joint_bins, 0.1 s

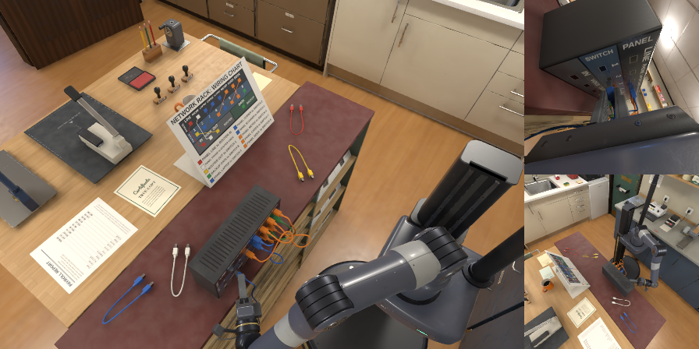R joints 30 79 65 104 -99 56, 355 -414 944, -72 -69 -1, 0 0 100, 13. Torso joints 583. Base. Camera 619 -158 2005, -47 -33 -82, -58 82 0

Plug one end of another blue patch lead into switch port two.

128 129 129 126 128 128 0 128 128 128 128
